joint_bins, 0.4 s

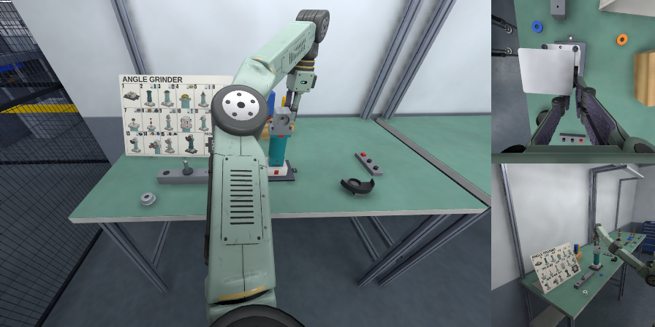R joints -19 120 93 46 67 113 -132, 826 -53 221, -6 6 -100, 97 22 -4, 8. Torso joints 620. Base. Head 9 39. Camera 241 13 481, 77 12 -63, 15 -99 0

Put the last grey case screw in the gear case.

128 128 128 128 128 128 128 26 128 128 128 128 128 128
